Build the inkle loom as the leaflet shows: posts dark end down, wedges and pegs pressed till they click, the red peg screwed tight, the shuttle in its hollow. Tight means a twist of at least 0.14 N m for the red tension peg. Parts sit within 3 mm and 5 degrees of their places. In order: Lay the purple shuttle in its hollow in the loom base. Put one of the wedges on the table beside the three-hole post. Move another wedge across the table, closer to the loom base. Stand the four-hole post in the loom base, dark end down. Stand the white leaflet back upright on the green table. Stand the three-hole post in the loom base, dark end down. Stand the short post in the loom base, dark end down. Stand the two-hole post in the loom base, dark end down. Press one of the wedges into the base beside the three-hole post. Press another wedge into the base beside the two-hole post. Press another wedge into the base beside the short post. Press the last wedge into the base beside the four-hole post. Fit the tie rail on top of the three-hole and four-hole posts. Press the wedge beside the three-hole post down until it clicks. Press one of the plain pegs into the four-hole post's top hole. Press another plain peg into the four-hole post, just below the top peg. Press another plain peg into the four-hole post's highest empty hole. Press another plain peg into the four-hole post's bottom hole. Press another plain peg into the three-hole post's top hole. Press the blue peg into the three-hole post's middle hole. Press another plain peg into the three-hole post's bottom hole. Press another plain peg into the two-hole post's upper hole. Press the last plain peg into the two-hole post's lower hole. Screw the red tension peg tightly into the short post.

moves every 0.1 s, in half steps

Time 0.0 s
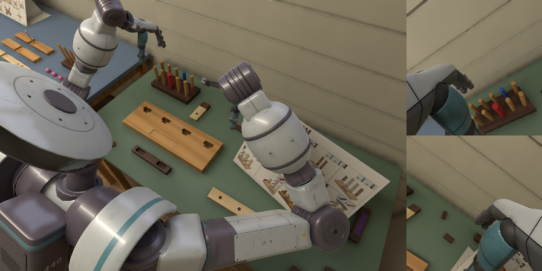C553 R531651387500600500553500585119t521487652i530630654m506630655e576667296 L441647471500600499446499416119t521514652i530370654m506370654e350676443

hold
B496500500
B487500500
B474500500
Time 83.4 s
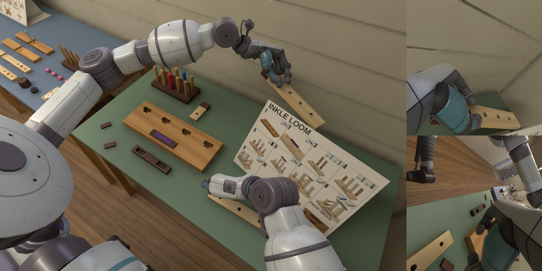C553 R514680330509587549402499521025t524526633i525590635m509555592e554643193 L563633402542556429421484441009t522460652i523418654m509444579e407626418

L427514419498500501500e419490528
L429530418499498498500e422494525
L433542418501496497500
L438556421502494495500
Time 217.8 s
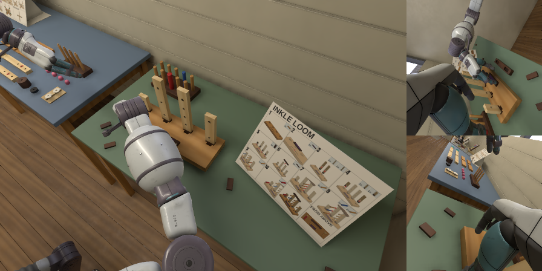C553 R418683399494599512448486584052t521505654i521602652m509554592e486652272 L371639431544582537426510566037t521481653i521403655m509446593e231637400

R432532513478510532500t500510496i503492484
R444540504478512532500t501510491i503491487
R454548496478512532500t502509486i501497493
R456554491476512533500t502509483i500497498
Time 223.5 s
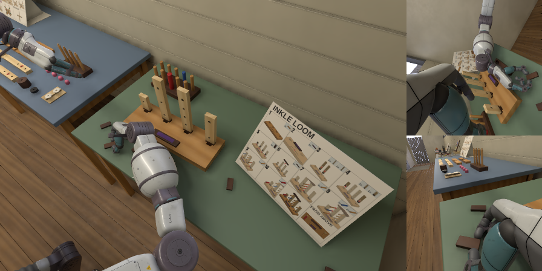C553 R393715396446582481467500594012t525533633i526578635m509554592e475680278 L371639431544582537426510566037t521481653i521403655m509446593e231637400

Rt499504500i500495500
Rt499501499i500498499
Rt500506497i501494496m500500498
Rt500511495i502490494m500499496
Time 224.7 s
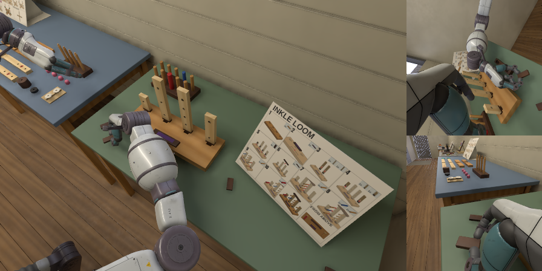C553 R396702398455588484462498593007t525537633i527576635m509554582e477671280 L371639431544582537426510566037t521481653i521403655m509446593e231637400

R529456515520486469500m500501498
R528464513518486470500m500501498
R532468511520486469500m500502498
R532472511520486469500
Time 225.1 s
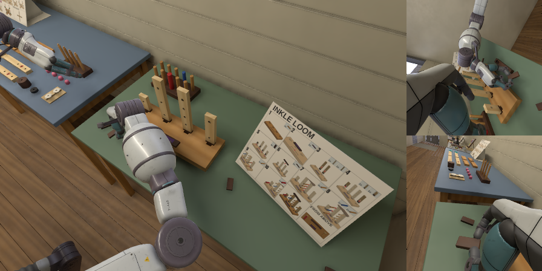C553 R402695401474596492454495588008t525536633i527576635m509555579e479661282 L371639431544582537426510566037t521481653i521403655m509446593e231637400

R534476511520486469500
R532480511518484470500
R535484513518484470500e509464495
R535488513520486469500
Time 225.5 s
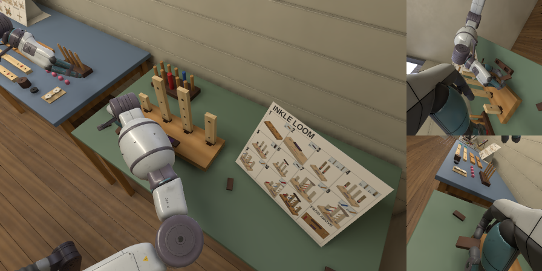C553 R411691404497600506442494581009t525536633i527576635m509556578e481654282 L371639431544582537426510566037t521481653i521403655m509446593e231637400

R536490510520486469500
R537494507520486469500
R538496509520486469500
R538498509520486469500
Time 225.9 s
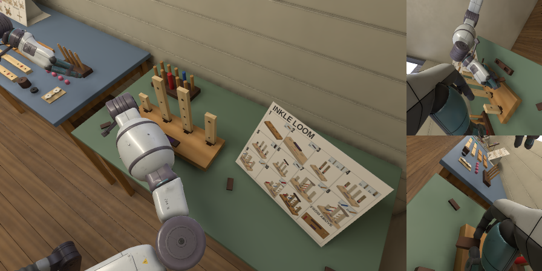C553 R419689407517596521433496574009t525536633i527576635m509556578e482650279 L371639431544582537426510566037t521481653i521403655m509446593e231637400

R536498510520486469500
R538496509520486469500e510486481
R538498509521486471500e510488481
R538498511519486471500
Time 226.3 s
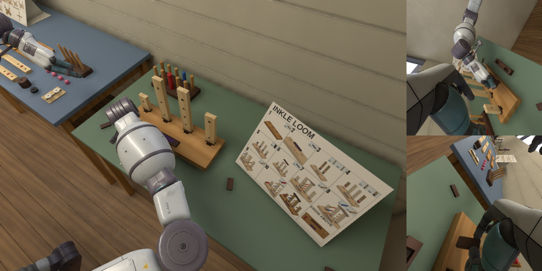C553 R428688409534587536426501567009t525536633i527576635m509556578e484648276 L371639431544582537426510566037t521481653i521403655m509446593e231637400

R536500510518486470500
R536498510520486469500
R536500510520486469500
R537500512521486471500
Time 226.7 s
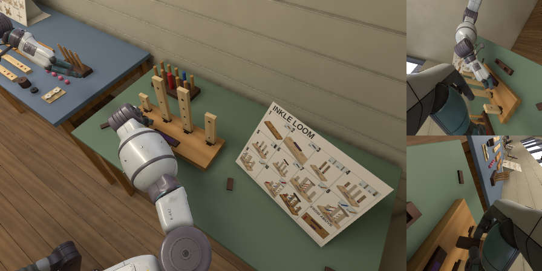C553 R436687412547572551421508560009t525536633i527576635m509556578e486648272 L371639431544582537426510566037t521481653i521403655m509446593e231637400

R537502514520486469500
R538508516519486471500
R538516522517488477500e502510489
R534524528513492482500
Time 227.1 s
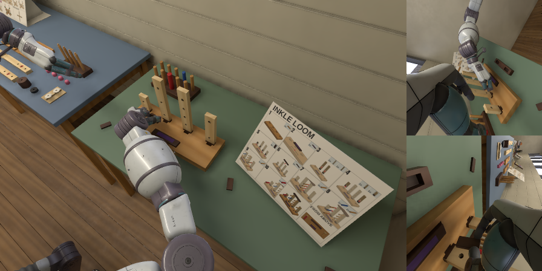C553 R442687415553557563418516555009t525536633i527576635m509556578e487650269 L371639431544582537426510566037t521481653i521403655m509446593e231637400

R527526526
R517526522t501505498i501493497
R507514512t501504498i501494497
Rt501503499
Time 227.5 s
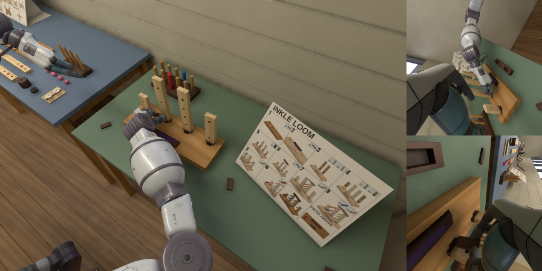C553 R447692421554551567417518553008t525536633i527576635m509556578e486652270 L371639431544582537426510566037t521481653i521403655m509446593e231636400

Rt500503499
hold
hold
R503502501501500497500
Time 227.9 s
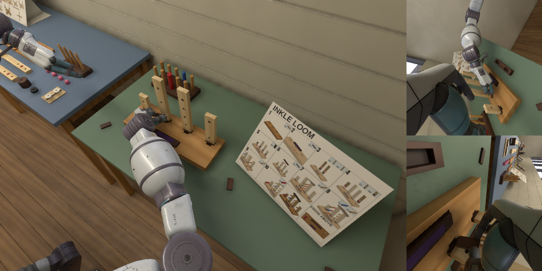C553 R447692421554551567417518553009t525536633i527576635m509556578e486652270 L371639431544582537426510566037t521481653i521403655m509446593e231636400

R506506504506502493500
R507508506507504491500
R507510506508504493500
R505506509i500495498
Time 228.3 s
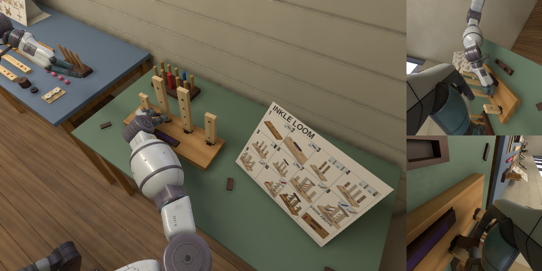C553 R448693422558546567419520556009t525536633i527576635m509556578e486656270 L371639431544582537426510566037t521481653i521403655m509446593e231636400

R507508508503500497500
R505508507
R503512503t500505498i501492497
R501512502
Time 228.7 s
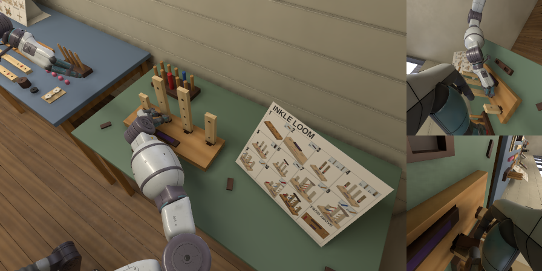C553 R449695423558544568420520556009t525536633i526576635m509556578e485658270 L371639431544582537426510566037t521481653i521403655m509446593e231636400

R500510500
R499506503499502503500
R496502506500502506500
R500502504503500514500
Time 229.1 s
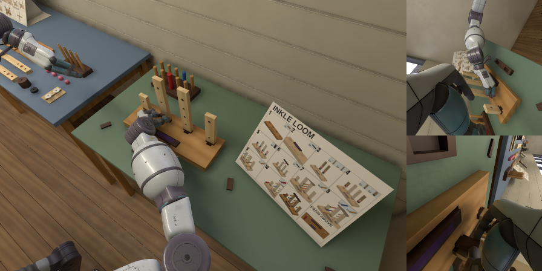C553 R449697423558545567420520556008t525536633i526575635m509556578e485659271 L371639431544582537426510566037t521481653i521403655m509446593e231636400

R506506500507500523500
R511508496507500525500t501507498i501492496
R509510495508500521500t502508497i502490495
R507508495508500516500t501508497
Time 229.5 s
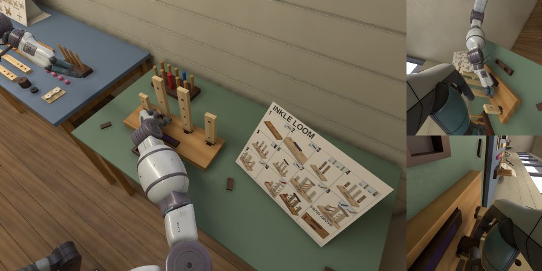C553 R450698423551551569418505557008t525536633i526575635m509556578e485663267 L371639431544582537426510566037t521481653i521403655m509446593e231636400

R505510496504500511500t501506498i501492497
R504512499t501508497i502491496
R502508499t500506498i501493497
hold
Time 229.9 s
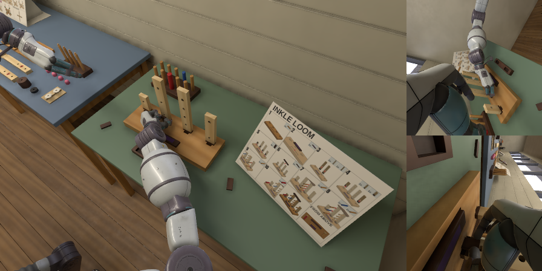C553 R451700423548552570418499557008t525536633i527575636m509556578e485666265 L371639431544582537426510566037t521481653i521403655m509446593e231636400

hold
Rt501506498
hold
Rt501507498i501492496
R500504500
R500506500
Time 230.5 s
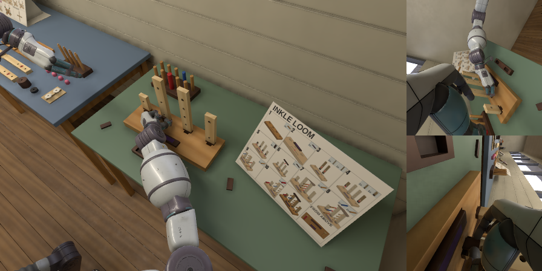C553 R451700422549552570418500557008t525536633i526575636m509556578e485666265 L371639431544582537426510566037t521481653i521403655m509446593e231636400

R500508500
R500508500
R499510498
R499510498
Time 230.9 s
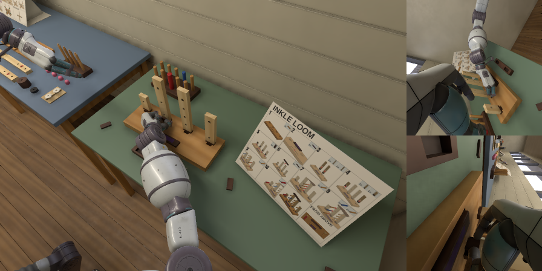C553 R451702422549552570418500557008t525536633i526575636m509556578e485667265 L371639431544582537426510566037t521481653i521403655m509446593e231636400

R500508500
R500510500t501509496i502490495
R500510500t501511496i502489494
R500510500t502512495i503487493
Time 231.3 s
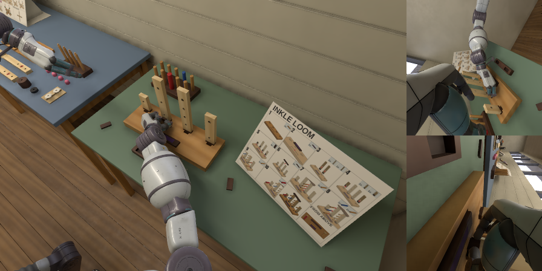C553 R451703422549552570418499557008t524536633i527575636m509556578e485668265 L371639431544582537426510566037t521481653i521403655m509446593e231636400

Rt502514494i503486492
Rt503516494i503484492
Rt503516493i503484491
hold
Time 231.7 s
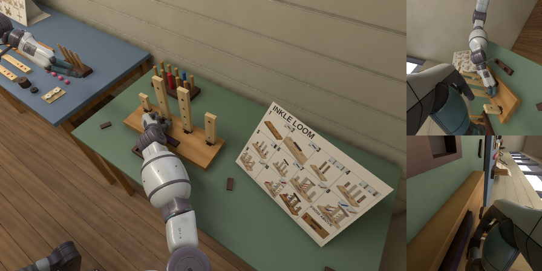C553 R451703423549552570418499557008t524536633i527575635m509556578e485668265 L371639431544582537426510566037t521481653i521403655m509446593e231636400

Rt503514494i503486493
R499506498t500506498i500494497
R502502499500500500500t499500500i499501500
Rt499499500
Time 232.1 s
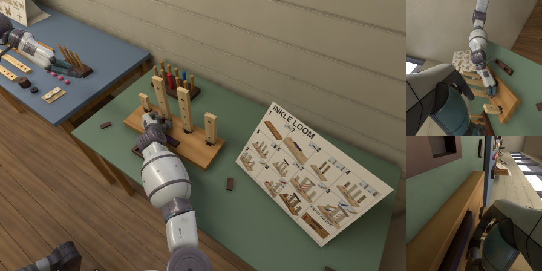C553 R451703422548552570418499557008t524536633i527575636m509556578e485668265 L371639431544582537426510566037t521481653i521403655m509446593e231636400

Ri499501500
Rt500498500i499501500
Rt500497500i499503500
Rt501493502i499508500m500499503
Rt501494500i499509499m500499507
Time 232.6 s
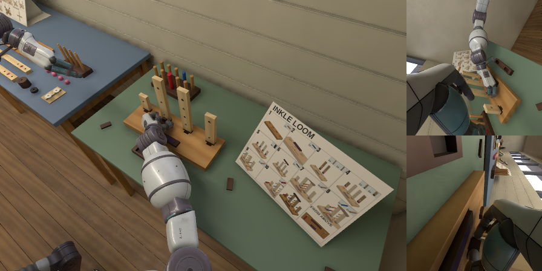C553 R451703423549552570418499557017t524531634i526581636m509555580e485668265 L371639431544582537426510566037t521481653i521403655m509446593e231636400

Rt500498499i499506499m500500507
R496494495t500501499m500500508
R488480485t500498499i500503500m500500507
R473468478497502503500t500497500i499504500m500499506
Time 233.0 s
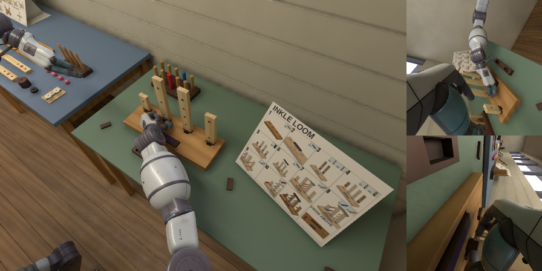C553 R450702421549552570418499557020t524529633i525586635m509555589e485668264 L371639431544582537426510566037t521481653i521403655m509446593e231636400

R450462480491504510500
R430464494483508517500m500500502e495472538
R418474509475510524500i500501500
R416482521472510528500
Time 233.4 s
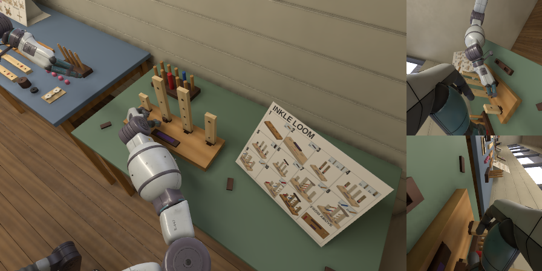C553 R436695420544566560421496562024t524527633i525589635m509554593e484663270 L371639431544582537426510566037t521481653i521403655m509446593e231637400

R417488525470510528500
R424490524472510528500
R427494521473510529500
R430500520473512529500
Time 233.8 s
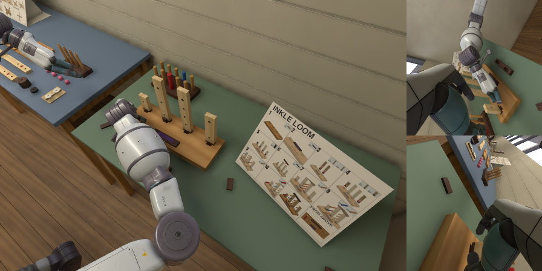C553 R420695424533584543427494568025t524527633i525589635m509554593e478659285 L371639431544582537426510566037t521481653i521403655m509446593e231637400

R432502519473510529500
R435504516473510529500e465494554
R441506514473510529500e466498547
R446510510474510529500e469504542
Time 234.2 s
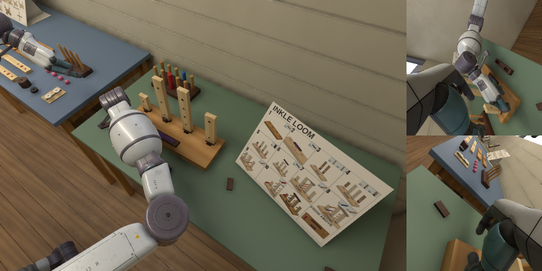C553 R407696426517596524434494575025t524527633i525589635m509554593e471658296 L371639431544582537426510566037t521481653i521403655m509446593e231636400

R447514507475510531500
R451516506475510531500
R453516507475510531500
R455520504474508529500
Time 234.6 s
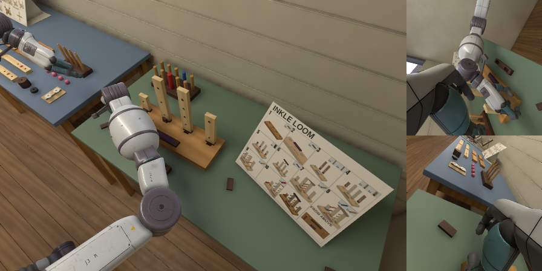C553 R396699426498600506440494580025t524527633i525589635m509554593e464662303 L371639431544582537426510566037t521481653i521403655m509446593e231637400

R454520502475508531500
R456520502475510531500
R456522502473510531500e470528522
R460520502476508528500e475518518
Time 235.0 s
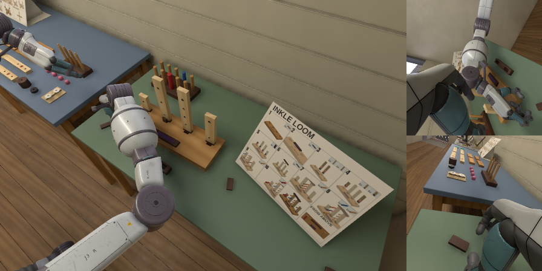C553 R386703426477597489447497585025t524527633i525589635m509554593e458668308 L371639431544582537426510566037t521481653i521403655m509446593e231637400

R464518501479508525500e482504515
R470514500484506519500e491492510
R478510500488504513500e496488508
R485508501493504509500e500492504
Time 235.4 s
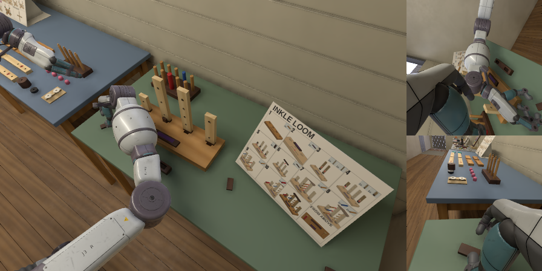C553 R380706425465591480450500587025t524527633i525589635m509554593e455668310 L371639431544582537426510566037t521481653i521403655m509446593e231637400

Re501496502
R498500501
hold
hold
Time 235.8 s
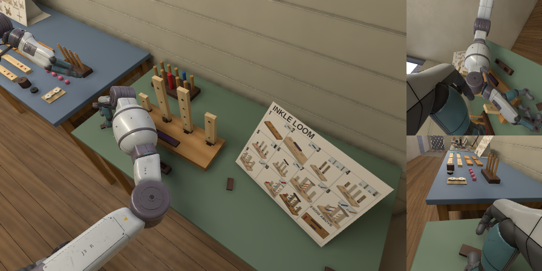C553 R379706425463591479451500587025t524527633i525589635m509554593e455667311 L371639431544582537426510566037t521481653i521403655m509446593e231637400

R503508501e502496499
R505514502e504492499
R509520501500502500500e505496496
R509520501
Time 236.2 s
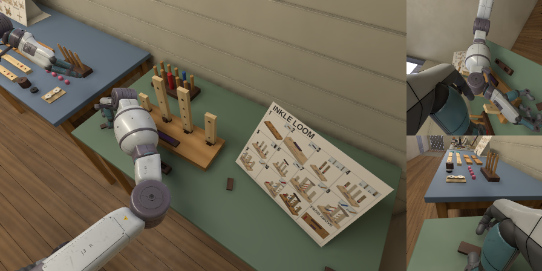C553 R380709426463591480452500587025t524527633i525589635m509554593e456666310 L371639431544582537426510566037t521481653i521403655m509446593e231637400

R507520502498502501500
R507518502498502501500
R504512500500502500500
hold
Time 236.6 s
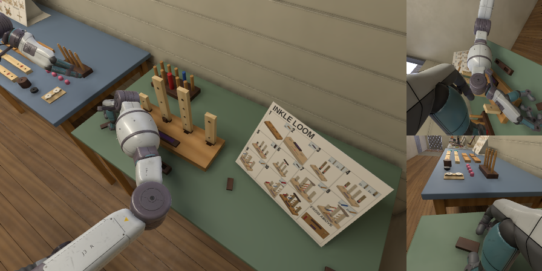C553 R382712426463591480453500588025t524527633i525589635m509554593e456668310 L371639431544582537426510566037t521481653i521403655m509446593e231637400

hold
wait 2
R498504501
R498510501
R498512501
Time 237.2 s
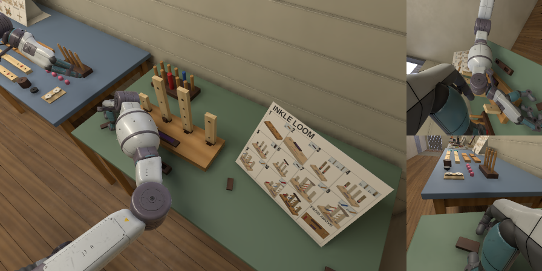C553 R381713426463591480453500588025t524527633i525589635m509554593e456669310 L371639431544582537426510566037t521481653i521403655m509446593e231636400

R500510500
R500508500
R500508500
R500508500
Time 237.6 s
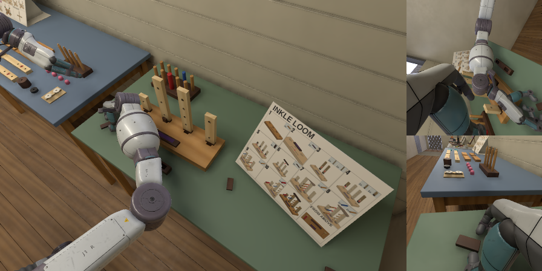C553 R381715426463591480453500588025t524527633i525589635m509554593e455670309 L371639431544582537426510566037t521481653i521403655m509446593e231636400

R500506500
R500506500
R500500500
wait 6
R500502500
Ri500500501
hold
Ri499500501
hold
hold
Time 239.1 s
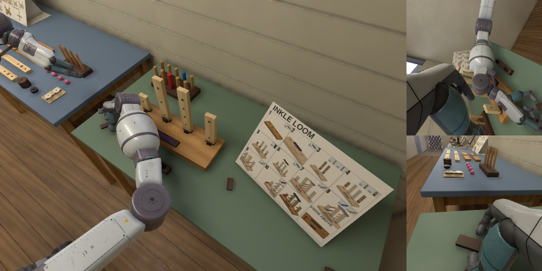C553 R381715426463591480453500588024t524527633i525589635m509554593e455670309 L371639431544582537426510566037t521481653i521403655m509446593e231636400

Rt500503500i500497500
Rt500505500i501495500
hold
Rt500504500i501495500
Ri501495500
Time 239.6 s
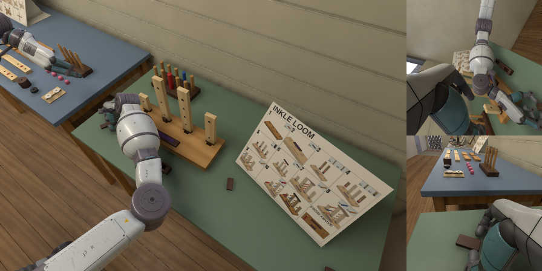C553 R381715426463591480453500588017t525531633i526584635m509554593e455670309 L371639431544582537426510566037t521481653i521403655m509446593e231636400

Ri500495500
Rt499502500i500495500
Rt499503500i500495500
Rt500504500i501495500
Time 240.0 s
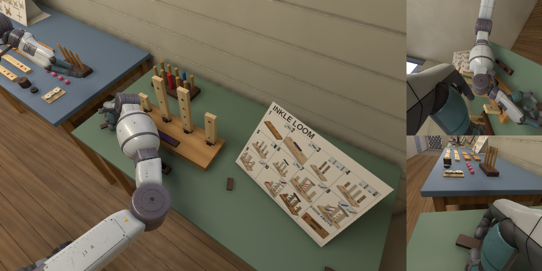C553 R381715426463591480453500588012t524534633i526578635m509554593e455670309 L371639431544582537426510566037t521481653i521403655m509446593e231636400

Rt500504500i501495500
Rt500501499i500498499
R500498500t500506498i501494497m500500497
R500482500t501511495i502490494m500499496
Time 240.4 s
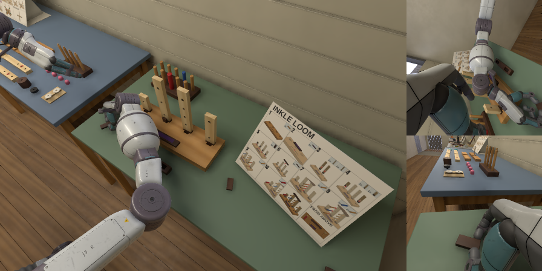C553 R381715426463591480453500588009t524535633i527575635m509554592e455670309 L371639431544582537426510566037t521481653i521403655m509446593e231636400

R504460499499500498500t501509497i502492496
R514442493503494490500t501506499i501494498m500500496
R525436486506486483500m500500496
R538442482511480477500m500500496e522440496
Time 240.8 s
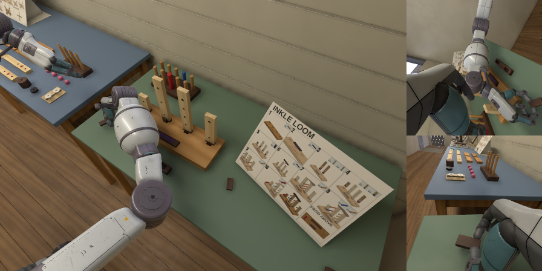C553 R383707425467592480450501587008t524536633i527575635m509554588e458664310 L371639431544582537426510566037t521481653i521403655m509446593e231636400

R545454479511478472500t500507497i501492496m500500496e524442491
R554466473513476472500t500506498i501493497m500500496e530448482
R558470472515476471500m500500496
R568472470517478470500t501505498m500500496
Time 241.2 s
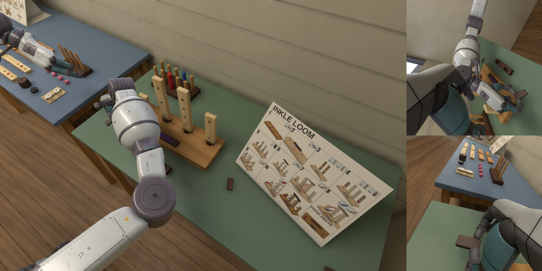C553 R395698420491599486437505577007t524536633i527575636m509554582e463653306 L371639431544582537426510566037t521481653i521403655m509446593e231637400

R572474469519480471500t501507497i501492496m500501497
R581478465522482473500t501508497i502491496e548470446
R585482464524482472500t501510497i502489495m500502499e550474439
R587482463524484472500t501511496i502488494e549478432
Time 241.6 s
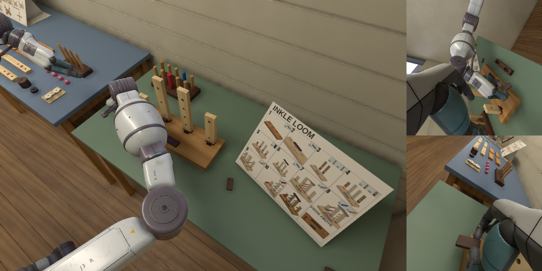C553 R412693414511599502428507569008t524536633i527575636m509555579e473647296 L371639431544582537426510566037t521481653i521403655m509446593e231637400

R587484463524484474500t501510496i502490494e548486429
R587484463524484474500t501511496i502488494e546492423
R587486463524482474500t501510496i502489494e543492422
R585484464524484474500t501508497i502491495e540494419
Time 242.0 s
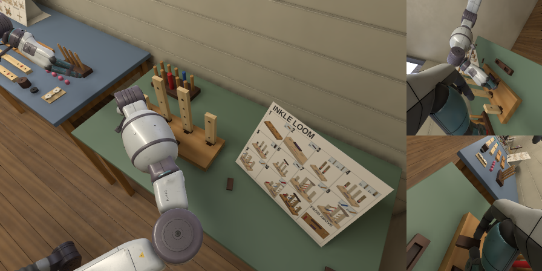C553 R428690408526595519423509563008t524536633i526575636m509556578e482645281 L371639431544582537426510566037t521481653i521403655m509446593e231636400

R586486461524484474500t501507497i502492496e539498415
R584484462524484474500t500506498i501493497e534502415
R584486462524484474500t501505498i501494497e531504412
R584488462526486473500e528508408
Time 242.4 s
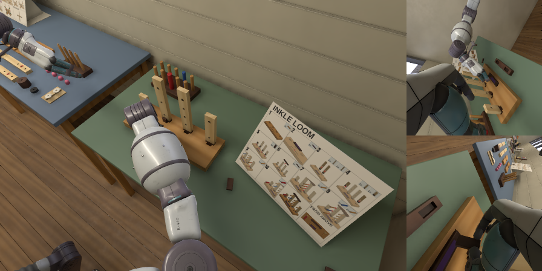C553 R447686401541582541417514555009t524536633i527575636m509556578e489645263 L371639431544582537426510566037t521481653i521403655m509446593e231636400

R587492459526486473500e526510403
R594498454529488474500t500505498e522520393
R600500454529490474500e517524391
R606506452529494476500t500506498i501493496e512528389
